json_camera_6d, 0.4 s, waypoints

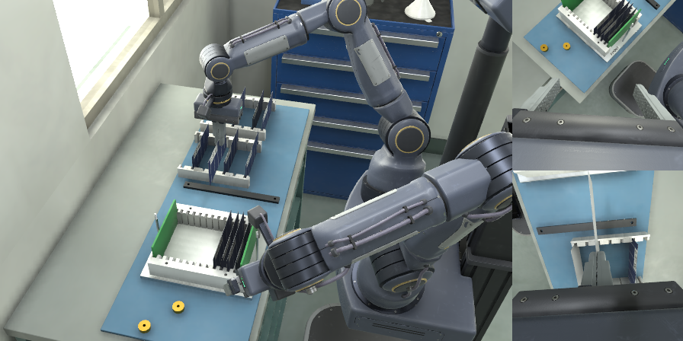R -93 -79 1375, -1 75 66, -97 -16 16, 0. L 7 189 951, -23 29 93, 90 -29 31, 110. Base. Camera 1058, 0 -73 -68
{"right": {"position": [-0.093, -0.079, 1.375], "rotation": [-0.227, 0.644, -0.730, -0.974, -0.158, 0.163], "gripper": 0.000}, "left": {"position": [0.007, 0.189, 0.951], "rotation": [-0.361, -0.912, 0.196, 0.904, -0.290, 0.315], "gripper": 0.110}, "base": [0.000, 0.000, 0.000]}

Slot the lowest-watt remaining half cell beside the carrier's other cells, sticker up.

{"right": {"position": [-0.087, 0.038, 1.257], "rotation": [-0.227, 0.611, -0.758, -0.974, -0.159, 0.163], "gripper": 0.000}, "left": {"position": [0.007, 0.189, 0.951], "rotation": [-0.361, -0.912, 0.196, 0.904, -0.290, 0.315], "gripper": 0.110}, "base": [0.000, 0.000, 0.000]}
